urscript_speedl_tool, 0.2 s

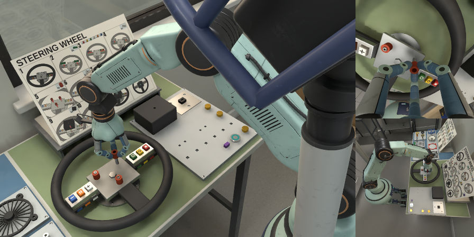R -227 731 655, 0 100 0, 72 0 69, 15, tips 0 -15 146, 13 7 146, -14 8 146. Base. Camera 823, -3 68 74, 100 5 0

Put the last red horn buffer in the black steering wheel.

speedl(in_tool([-0.005, -0.005, 0.003, 0.02, 0.00, 0.00]), a=5)
rq_move(255)
set_thumb([0.000, 0.000, 0.000])
set_index([0.000, 0.000, 0.000])
set_middle([0.000, 0.000, 0.000])
set_base([0.000, 0.000, 0.00])
